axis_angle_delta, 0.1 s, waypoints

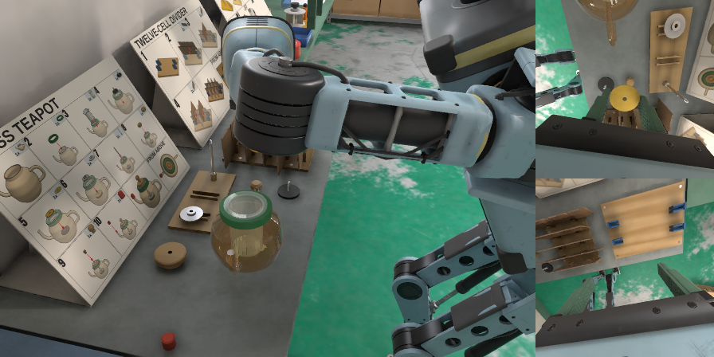R 434 -342 1073, 0 0 -100, 0 -100 0, 110. L 477 61 932, 0 0 -100, 96 -28 0, 48. Base. Camera 283 830 1409, 19 -79 -58, -97 -23 0

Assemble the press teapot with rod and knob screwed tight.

right position: 0.0 0.0 0.0
left position: -4.9 -1.1 -5.0; rotation: 0.00 0.01 1.00 17.2; gripper: 4.3
base: 0.1 -0.1 0.0
